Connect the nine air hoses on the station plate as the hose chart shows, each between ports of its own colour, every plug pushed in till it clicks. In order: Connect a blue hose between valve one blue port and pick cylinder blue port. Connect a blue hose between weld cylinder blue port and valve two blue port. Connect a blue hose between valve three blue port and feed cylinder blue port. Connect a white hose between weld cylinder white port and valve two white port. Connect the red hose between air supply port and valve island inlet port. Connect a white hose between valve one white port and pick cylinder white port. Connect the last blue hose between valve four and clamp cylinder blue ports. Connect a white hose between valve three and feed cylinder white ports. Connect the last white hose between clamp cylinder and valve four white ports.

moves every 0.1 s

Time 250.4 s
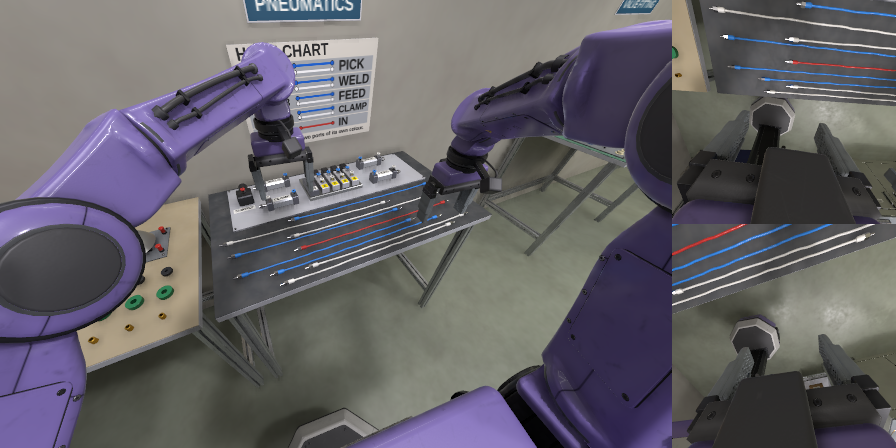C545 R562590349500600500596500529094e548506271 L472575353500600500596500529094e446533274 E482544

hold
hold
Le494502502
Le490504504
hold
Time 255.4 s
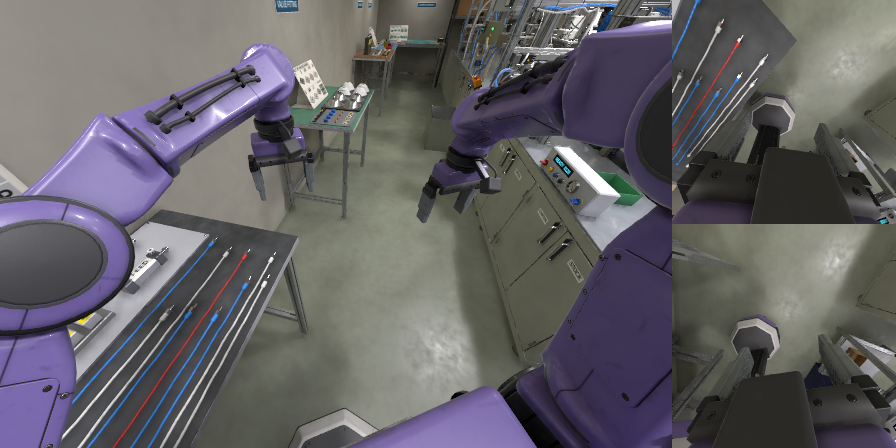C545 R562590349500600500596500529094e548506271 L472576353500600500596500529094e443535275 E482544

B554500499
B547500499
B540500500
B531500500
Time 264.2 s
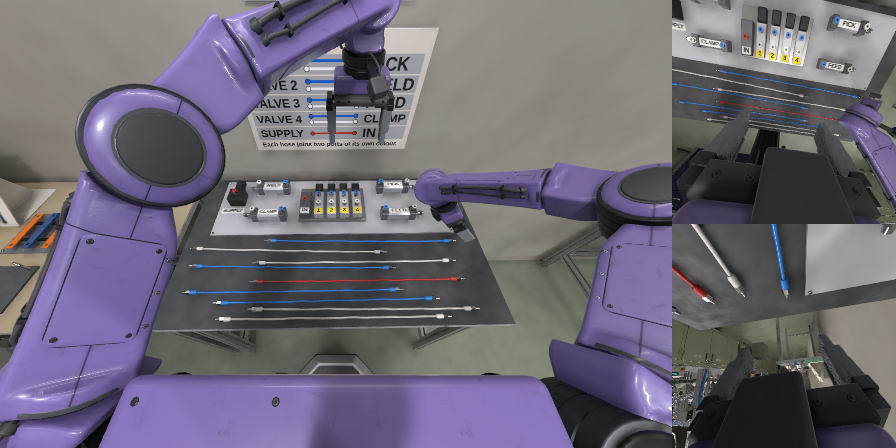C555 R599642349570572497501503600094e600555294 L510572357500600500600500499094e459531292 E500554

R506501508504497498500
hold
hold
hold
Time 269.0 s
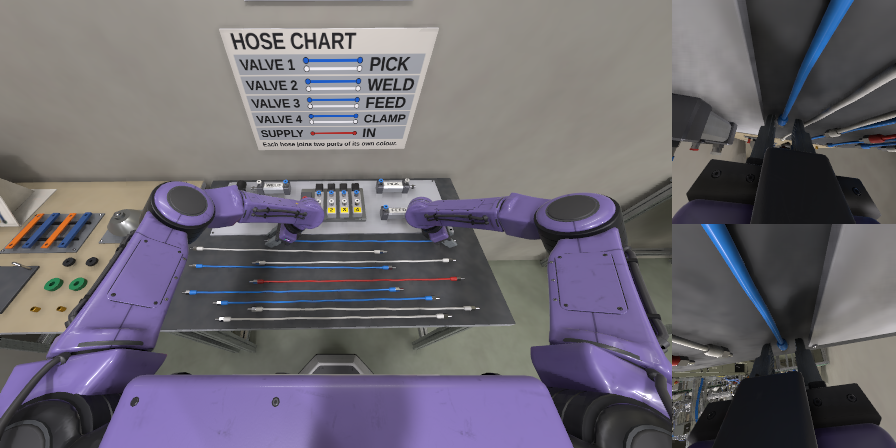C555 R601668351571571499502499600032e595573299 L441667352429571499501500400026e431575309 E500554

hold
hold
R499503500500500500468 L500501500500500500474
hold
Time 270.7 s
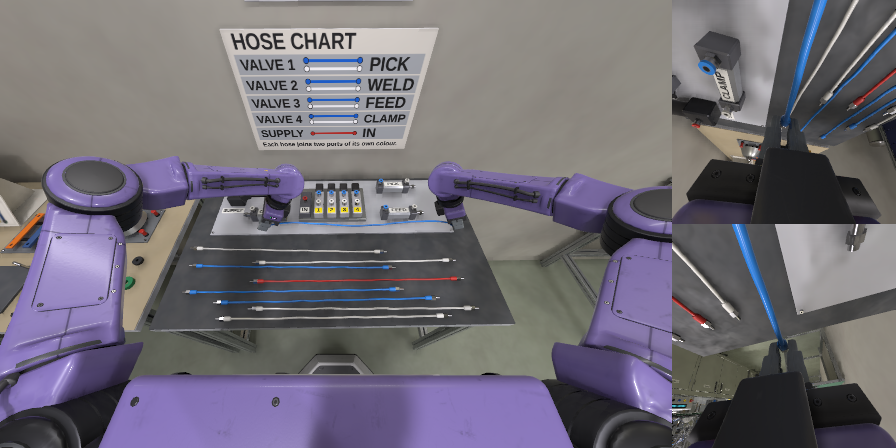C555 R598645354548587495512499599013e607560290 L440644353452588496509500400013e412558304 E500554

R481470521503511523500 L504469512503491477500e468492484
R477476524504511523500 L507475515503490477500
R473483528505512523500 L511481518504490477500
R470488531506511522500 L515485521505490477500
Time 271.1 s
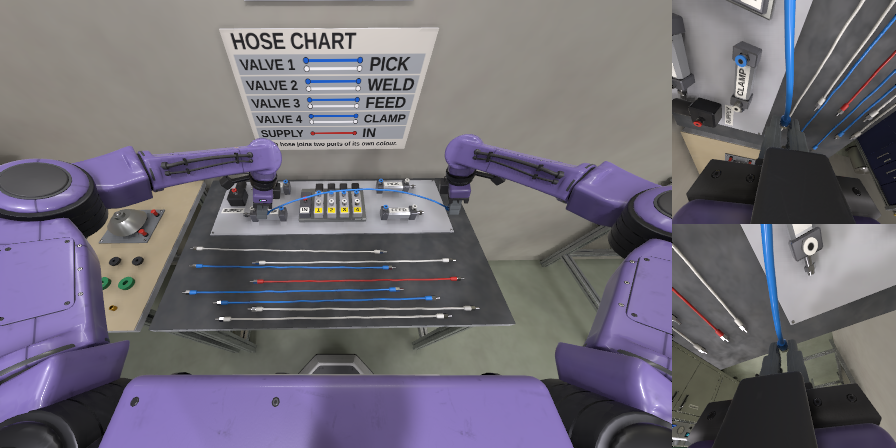C555 R592637360527596494523500597013e607559290 L442636356473596495518500402013e403556299 E500554

R467492535507512522500 L520490524506490478500
R465496538508512522500 L523495526506490478500
R463499540509512521500 L526498529507490478500
R461502542509512521500 L529501531508490478500
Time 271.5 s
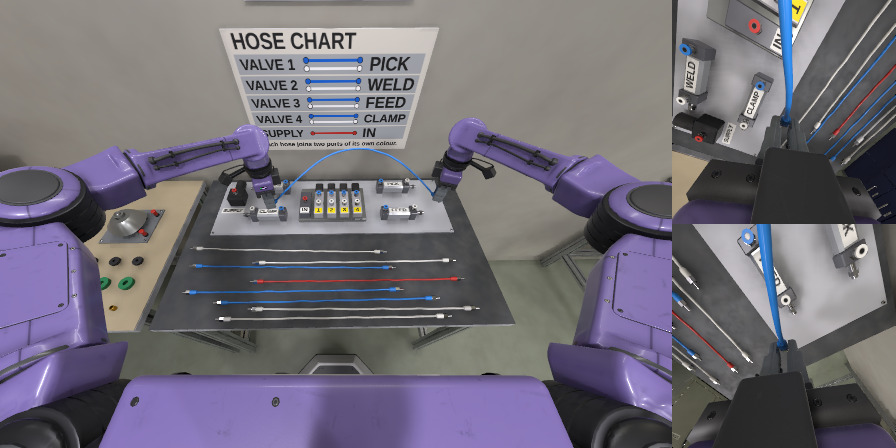C555 R579635373499600500537500593013e602561294 L449633365501600500531500405013e401559298 E500554

R460504543510513520500 L532503533509490479500e502521505
R459506544511513520500e480522515 L534506533509490479500e504521505
R459508544512513520500 L536508533510489479500e506523507
R460510543512513519500 L537509533510489480500
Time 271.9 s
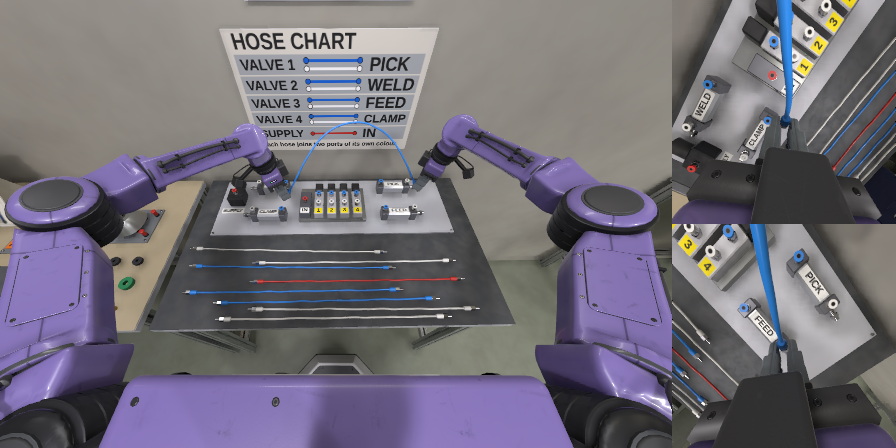C555 R566636387478597513550500586013e595568299 L460634375524597510541500409013e403565300 E500554

R462511542513514519500 L537510532511489480500
R465512540514514518500 L536511530511489480500
R467513537515514518500 L534513528512489481500
R469513534515514517500 L532514526513489481500
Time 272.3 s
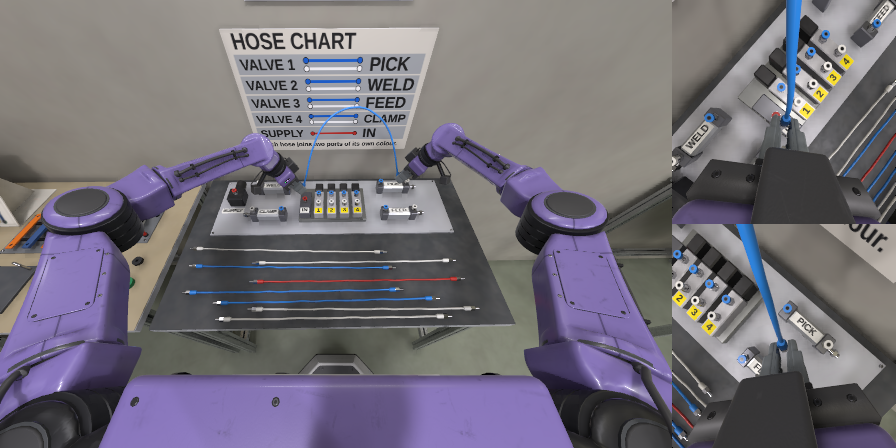C555 R554640400462587530563500578013e589575302 L472638385542587525552500415013e406571302 E500554

R473514530515514516500 L529514524513488482500
R477515526515513515500 L526515521513489483500
R482515520512510512500 L521514516511491486500
R486514515509508508500 L515514511508494490500
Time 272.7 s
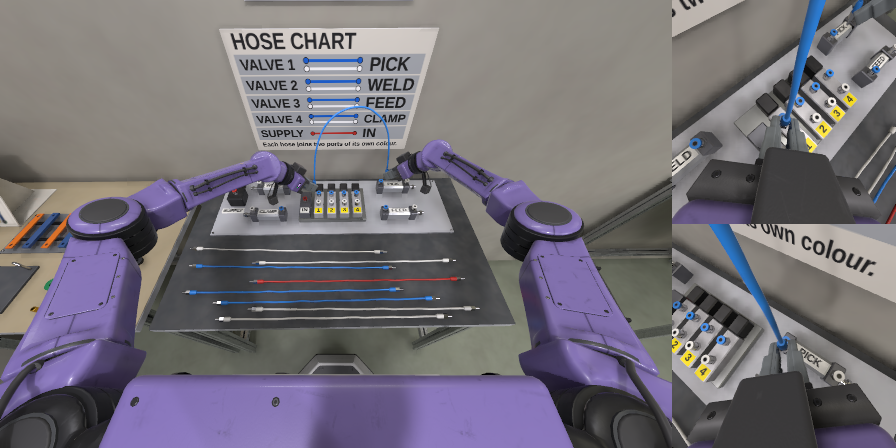C555 R546644409454574549573500568013e587582302 L480642393553574542562500422013e407578302 E500554

R492510509506505505500 L509510506505496494500
R496506504
hold
L501500499
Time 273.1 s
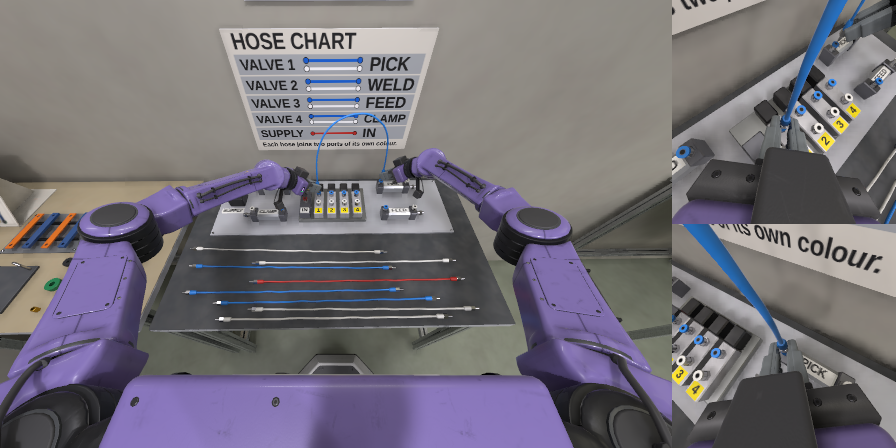C555 R544647412453569555576500565013e586584302 L482645394555569547565500424013e408580302 E500554

hold
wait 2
R500500500 L500501500
R500502500 L500503501
R499504501 L500505502500500501500
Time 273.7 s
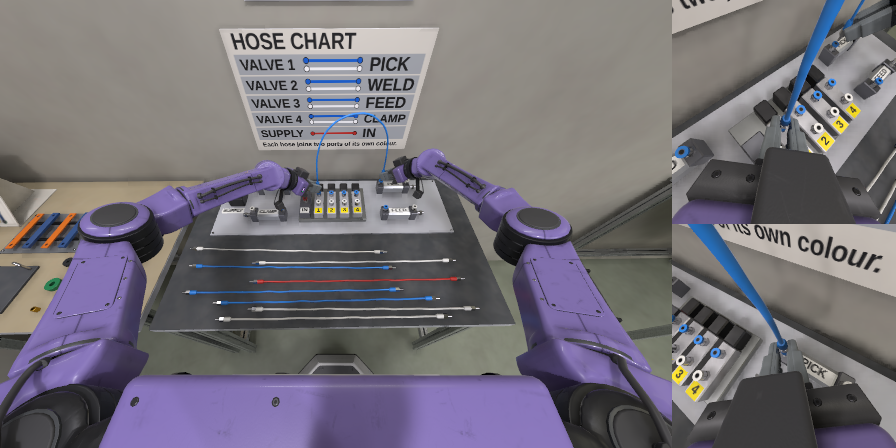C555 R544647412453569555576500565013e586585302 L483645394555569547565500424013e408581302 E500554

R499505501 L500506502
R499506501 L500507501
R499507500 L500508500
R500507500 L500508500
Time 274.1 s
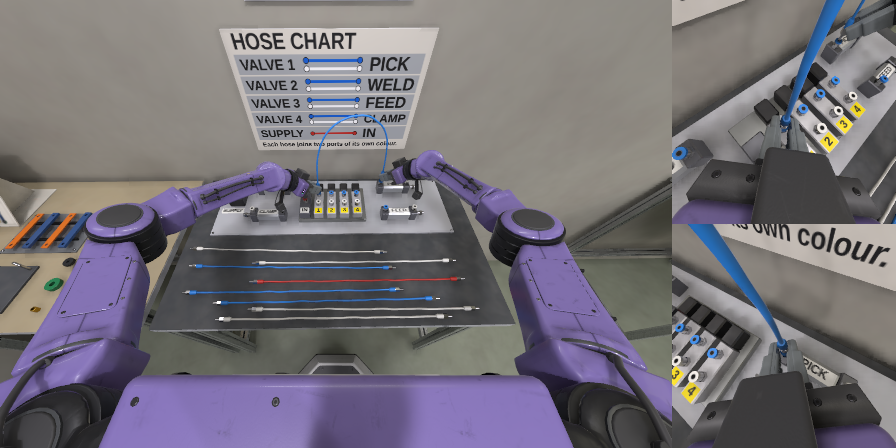C555 R544649412453569555576500565013e584586303 L482647395554570547565500424013e409582303 E500554

R500507500 L500507500
R500508500 L499508500e501508499
R500509500499500499500 L499509500
R500510500 L499510500
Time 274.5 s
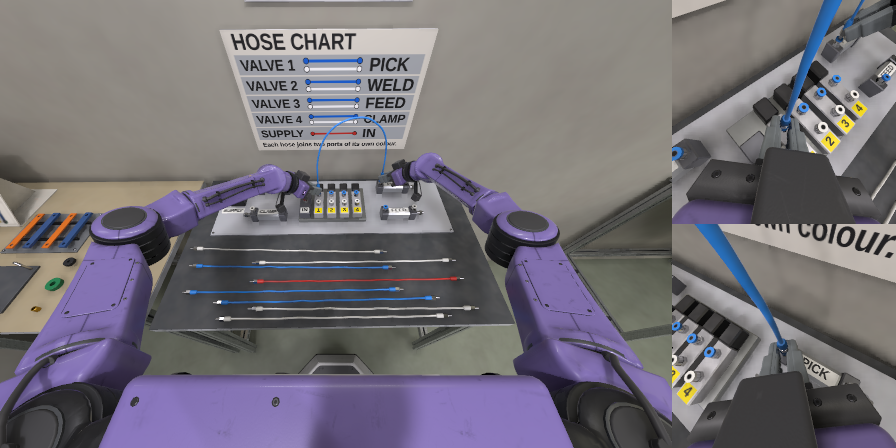C555 R544651413453569555576500565013e583587303 L483649395555569547565500424013e409584303 E500554

R500510500 L499510501
R500511500 L499511501
R500513500 L499513501
R500514500 L499514501
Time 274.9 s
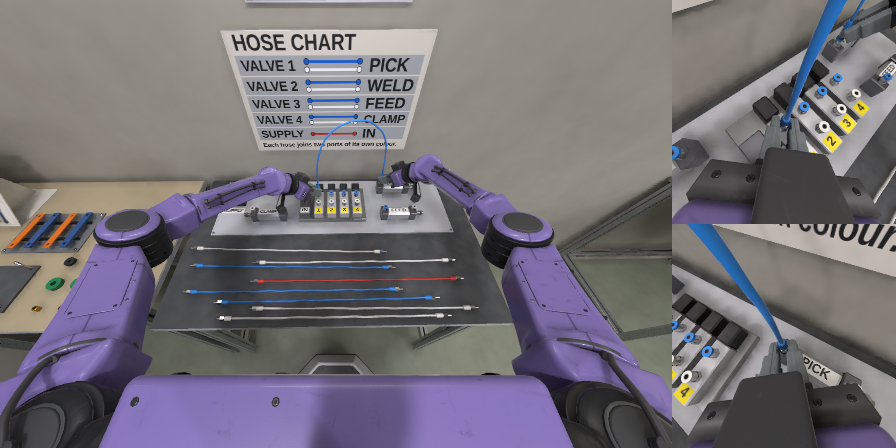C554 R544652413453569556576500565013e582589304 L483650396555568548565501424013e410585304 E500554

hold
hold
hold
hold
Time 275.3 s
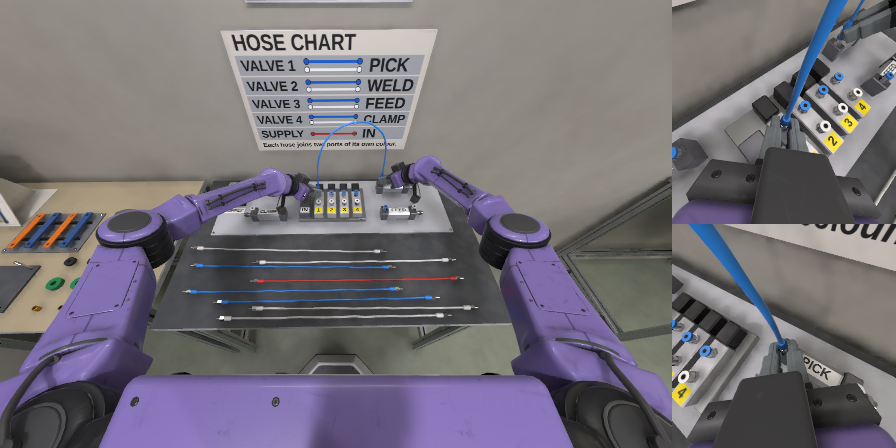C554 R544653413453568556576500565013e581589304 L483651396555568548565501424013e410586304 E500554

hold
hold
R500505500 L499505501
R500502500498499499514 L499501501498500502515
R500501500498499499513 L499500501498500501513
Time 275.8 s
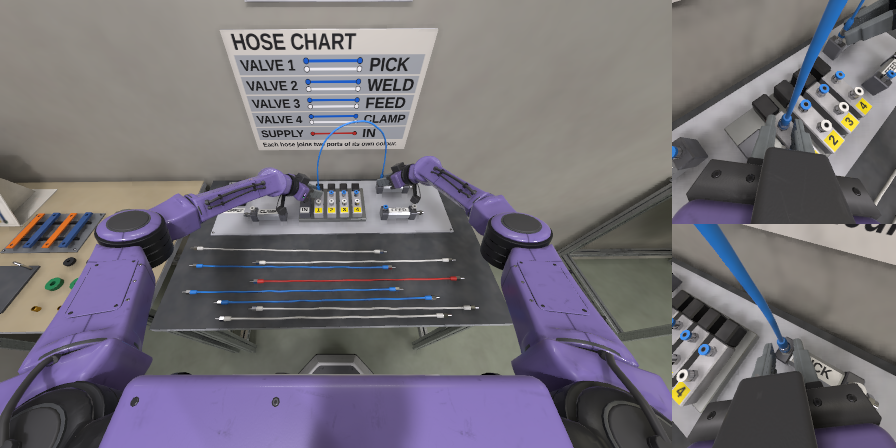C555 R544654412453569555576500565027e582589303 L482651395555569547565500424028e410585303 E500554

hold
hold
R500496498 L499497498500500501500
R504494494499499498500 L495495495499502502500
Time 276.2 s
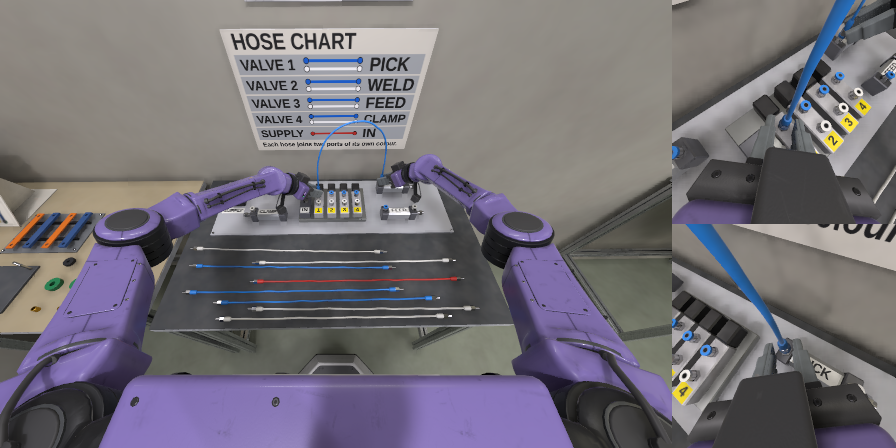C555 R544653412453570554576500565026e582588303 L482651395555570546565500424026e410585303 E500554

R508492490496496497500 L490493492497503504500
R513490486492494493500 L485491488493505508500
R515488482488492489500 L482490485490507513500
R517489478486490485500 L479489483488508517500
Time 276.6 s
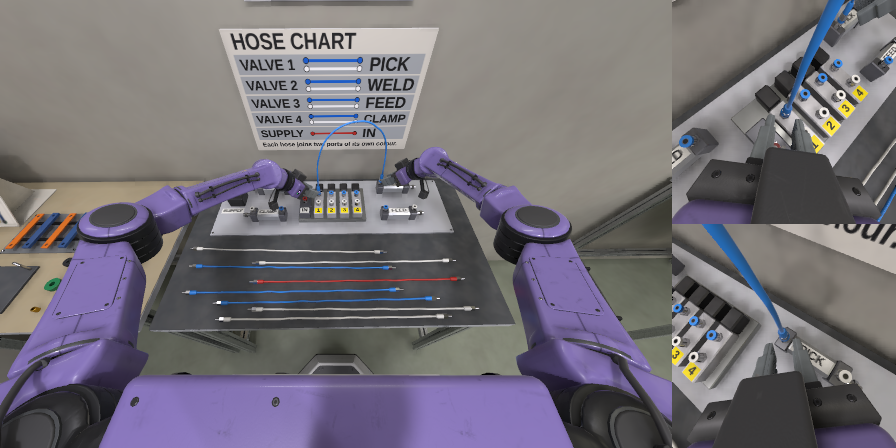C555 R547650407456578545571500570026e585584303 L478648391550578538560501420026e407580302 E500554

R519490476484490483500 L477491481487509519500
R520492474484490482500e496484504 L474492479486508520500
R521492472484490481500 L471494476486508520500
R521493468485490481500 L468494474486508521500e500483500
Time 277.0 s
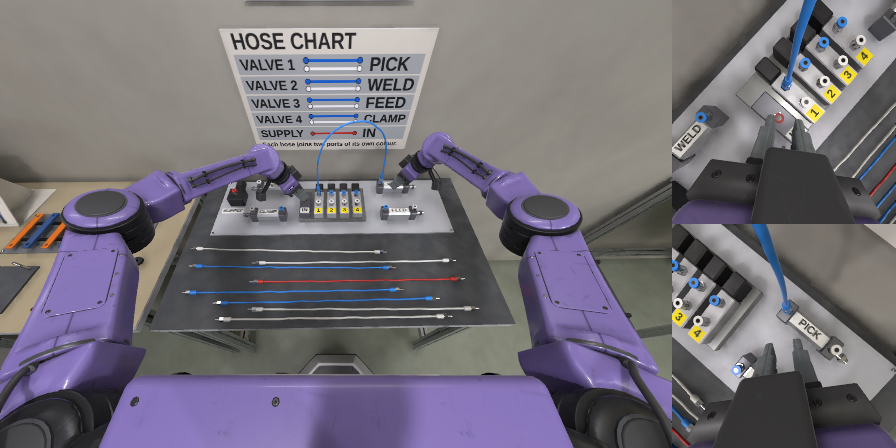C555 R554647399469591526563500578026e585578304 L469645384534591522553501415026e408573303 E500554

R521493465485490480500 L465494471487509521500
R520493462486489480500 L461494470488509521500
R519495459486489479500e509482497 L456495468488509521500
R517496456487489479500 L452496466489509522500
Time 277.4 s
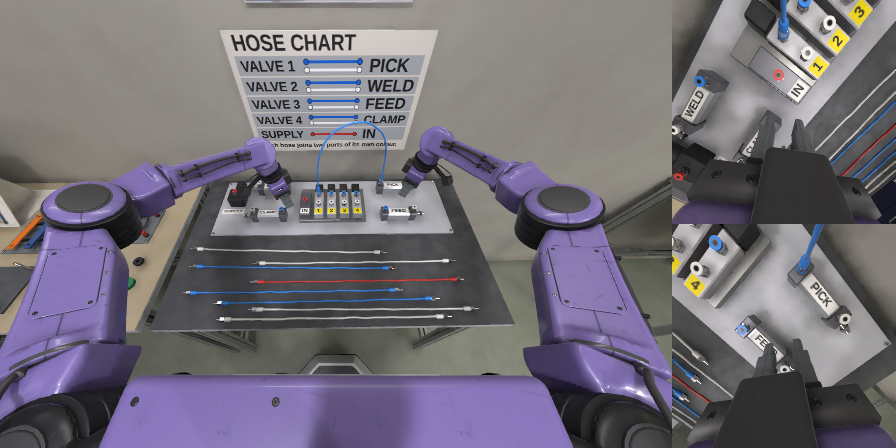C555 R560646386488599509553499585026e587571303 L456644375514599507544501410026e406568302 E500554

R515497453487489479506 L449497463489509522506
R512497450488489479500 L446497461490509522500
R509498448488489479500 L443498460490509523500
R504499446489489478500e506480494 L440499458491509523500e479486485
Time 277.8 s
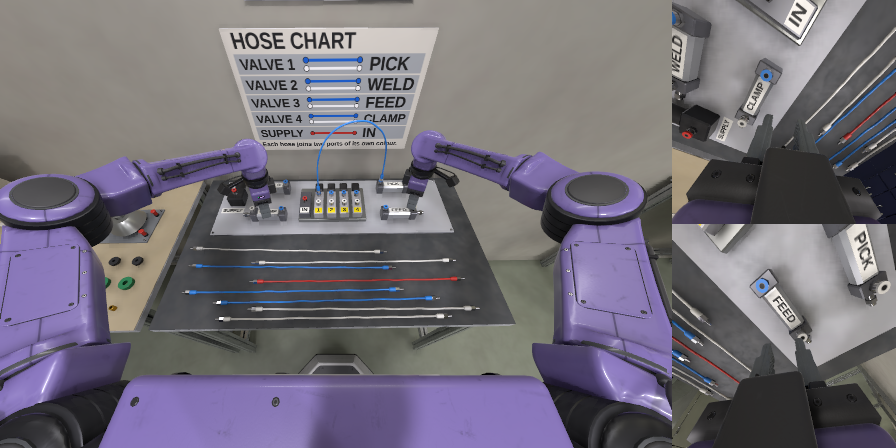C555 R564644371510599496542499591032e591563301 L439643363489599497535501406032e401562299 E500554

R499500446490488478500 L437501457491510523500e477489483
R493502445491488478500 L435503457492510522500e474492480
R488504445492488479500 L435505457493510521500e474493479
R482506446493488479500 L435506458494510521500e473497477
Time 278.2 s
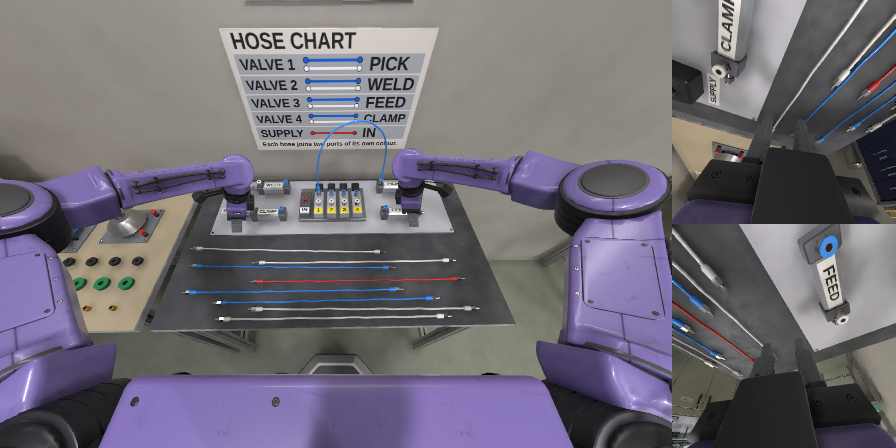C555 R562645353534593490530499595032e591558300 L418644349466594492524501403032e393559292 E500554

R478508447494488479500 L435509458495510521500
R472511448495488479500 L435512460495510521500
R468515449495487480500e452495514 L436517462496510521500
R464521453496486480500e445504515 L440523465497511521500
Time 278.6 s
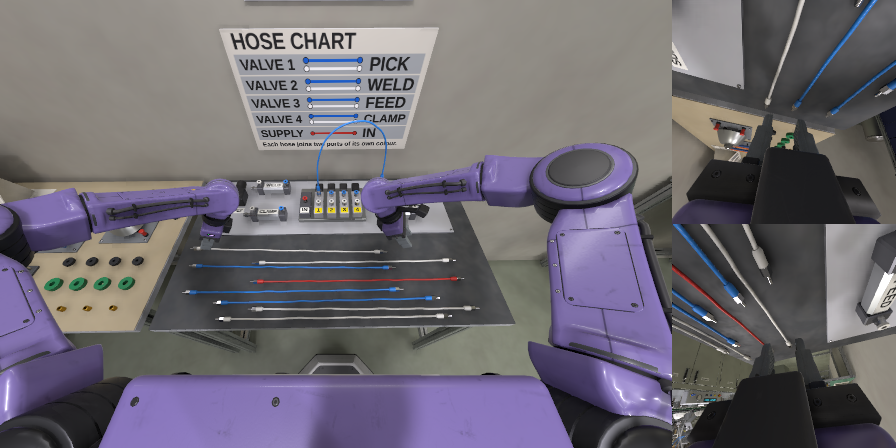C555 R553649337556582492516499599032e581553303 L398648337444583493513501401032e384559285 E500554

R465526458497485481500e440513514 L446528469497512520500
R470529468498487484500e446519511 L459530476498511516500
R479528478499490489500 L472529484499509512500
R488520488500493494500 L485520491
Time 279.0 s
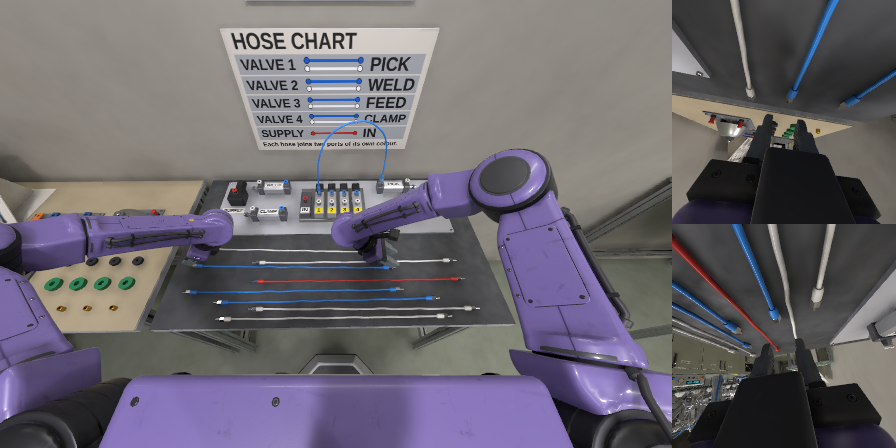C555 R545657327570571499502500600032e564558307 L385657330431572499501500400032e381563281 E500554

L494511496500503504500
hold
R500501499500500500500
hold
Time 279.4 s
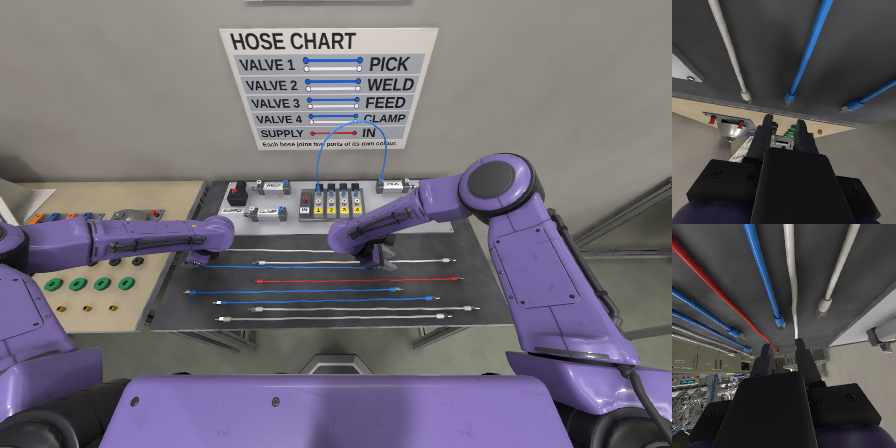C555 R543659326571570501500499600032e560560307 L383659329429570500500500400032e381564282 E500554

hold
hold
R494505500500500500483 L501505499
R488511499 L501510498500499499500
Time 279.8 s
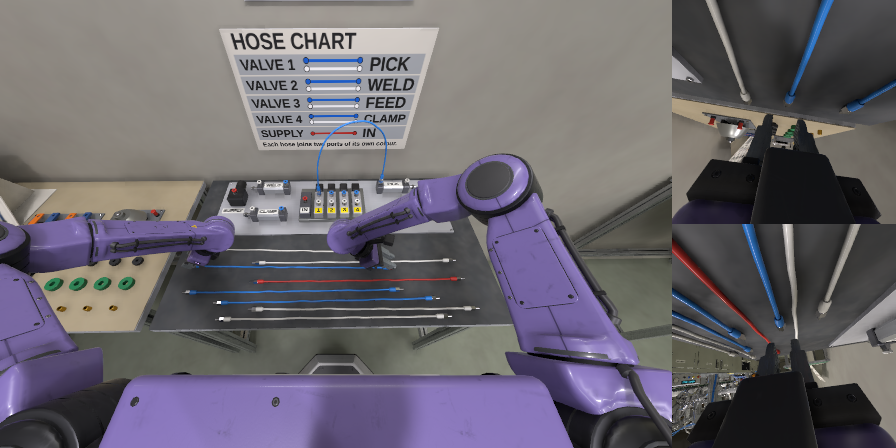C555 R543660326571570500500500600015e560561307 L384660329429570500500500400032e381565282 E500554

R484518499 L501517498e504510506
R484521499 L501521498e504512506
R489520500500500501500 L500520499
R494516500 L500516499
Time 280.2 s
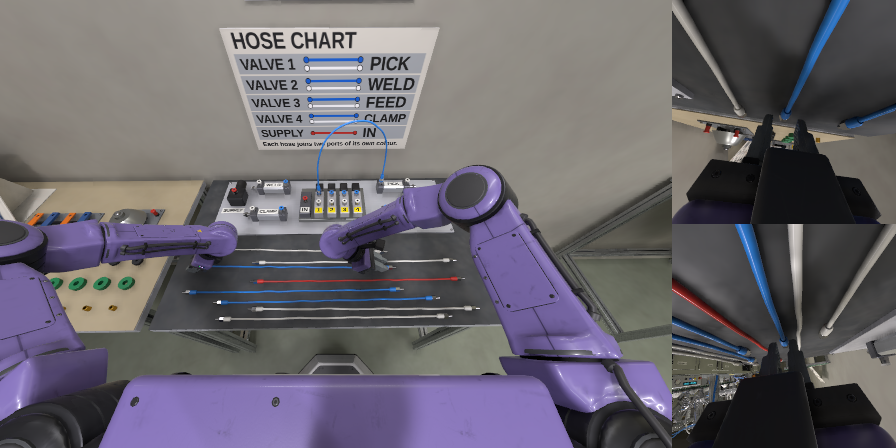C555 R538666326571570500500500600015e555566308 L384666328429571500500500400032e382567284 E500554

R498510500 L501510500
R500505500500500500506 L501506500
L501503500499500500500
L500502500499500500468
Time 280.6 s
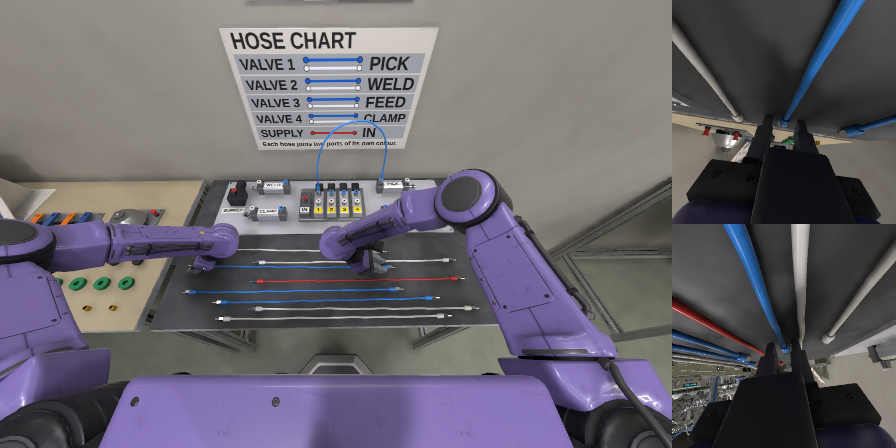C555 R538668326571570500500500600021e554568308 L384667329429571499501500400032e383569285 E500554

R504500500
R508500501
R514500501
R517500501e516499501
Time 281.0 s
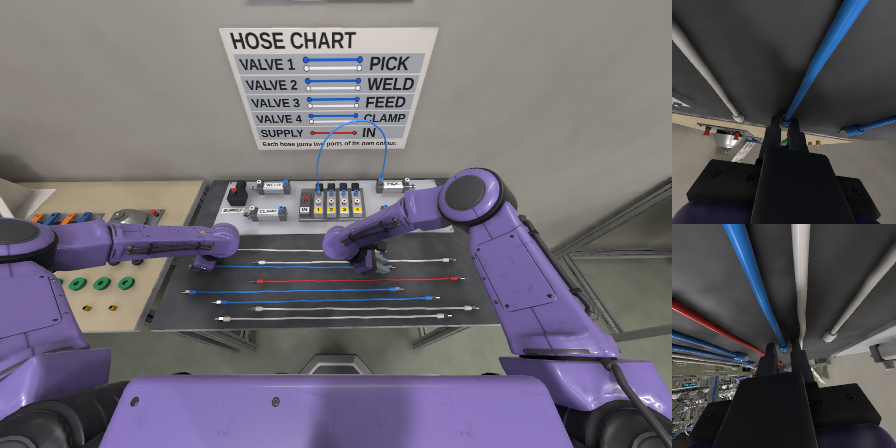C555 R541668326571570500500500600021e555567308 L384667329429570499500500400013e383569285 E500554

R513500500e513500501
Re508500500 Le499502500
R503501500
hold
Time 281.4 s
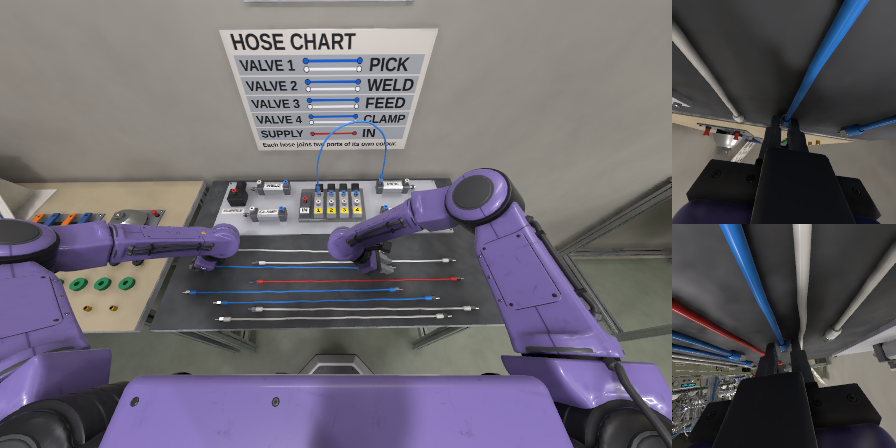C555 R543668326571571500500500600021e558568308 L384668329429570499500500400013e383569285 E500554

R500501500
hold
R500501500500500500479
hold
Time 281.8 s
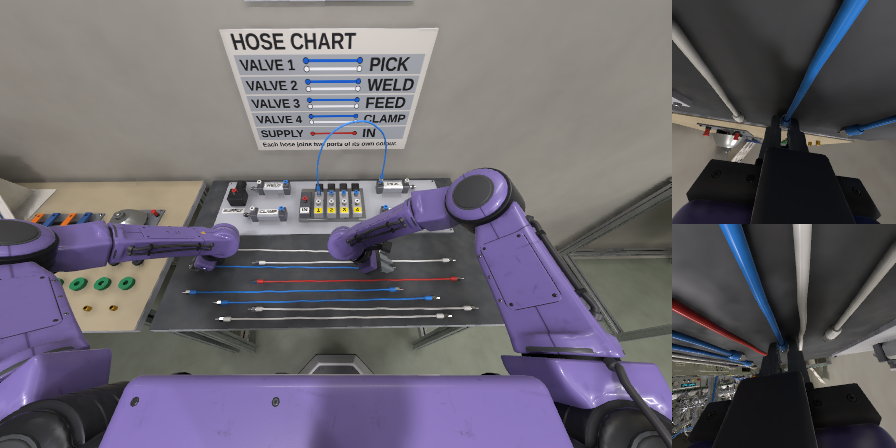C555 R543668326571570500500500600014e558568308 L384668329429571500500500400013e383569285 E500554

hold
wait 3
R500490501500501503500 L500490499500499497500
R500478502500501506500 L501478500500498494500
R500459505500503511500e531465495 L503459505501496489500
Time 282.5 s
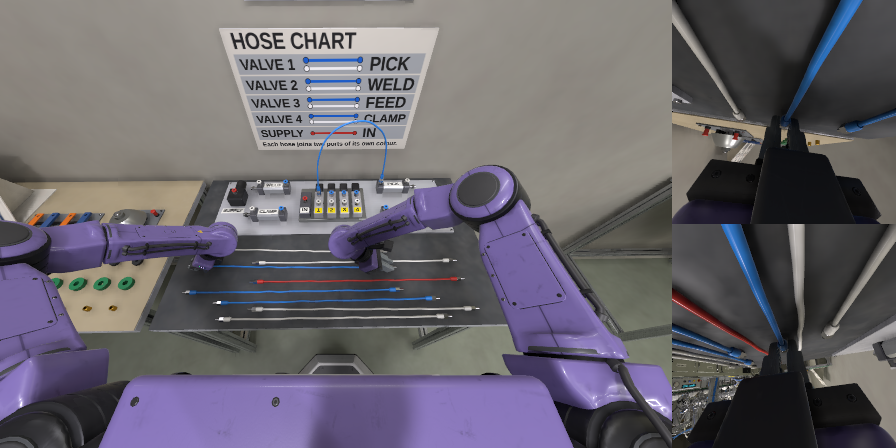C555 R543666326569572500501500600013e560565307 L384665328431572499501500400013e382567283 E500554

R500446507500504515500e543459490 L506446508501494485500
R500442513500506519500e551462486 L511442514501492481500
R499445518501507522500 L515445520501491479500
R498453525501508523500 L519453528502490477500
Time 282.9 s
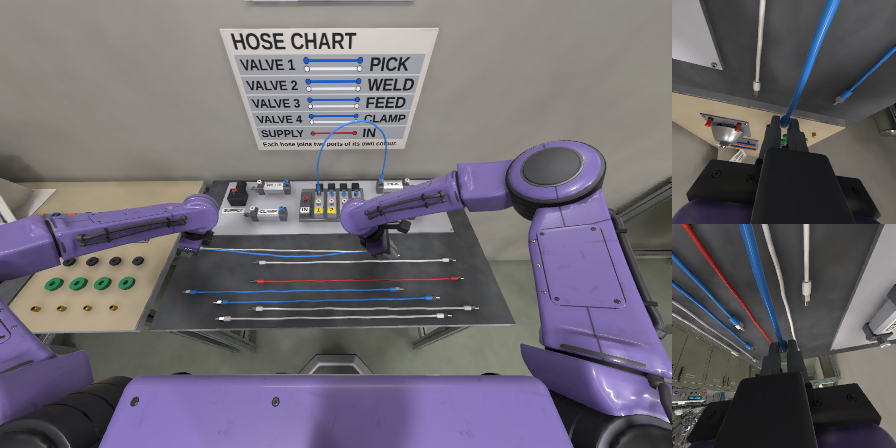C555 R543649330554584497506500600013e575553305 L387648333446584495509500400013e376561274 E500554

R495461531502509523500 L523461535503489477500
R492469536502509523500 L528470540504489477500e508493511
R489475540503509523500 L533476545505488477500e513495518
R485481542504509523500 L537483548506488477500e517498524
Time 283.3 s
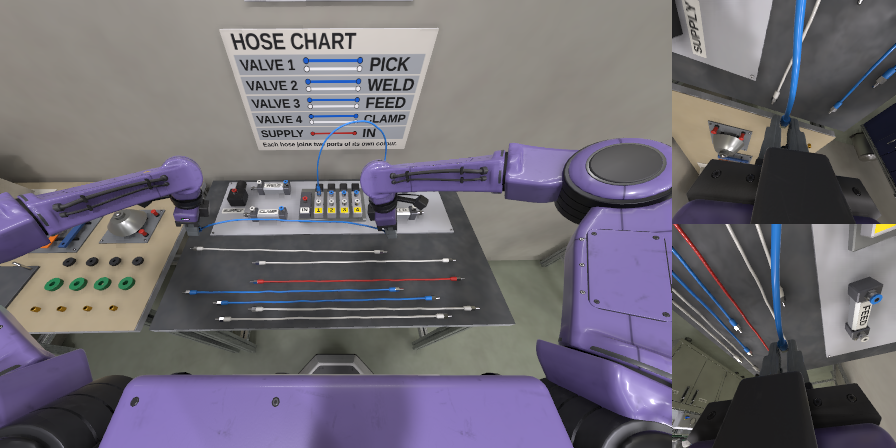C555 R540637340530595495516501599013e587550300 L395637344470595493521499402013e378558276 E500554

R480486544505510522500 L539488552507488477500e520500527
R476490545506510522500 L542492554507488478500e523503529
R473493547506510522500 L544496556508488478500e525508531
R469498547507510522500 L546499557509487479500e526513530
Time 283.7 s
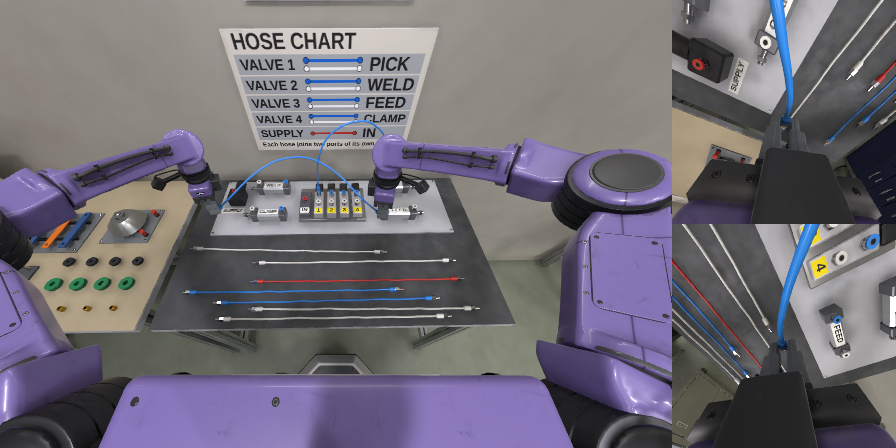C555 R533633355506600498527501596013e588554300 L408634361495600497534499406013e385558285 E500554

R466501547508510522500 L546502558510487479500e528514529
R463505546508511522500 L546505557511486480500e528517527
R461507545509511521500 L545506556512486480500
R461509543509511521500 L544508554512486481500
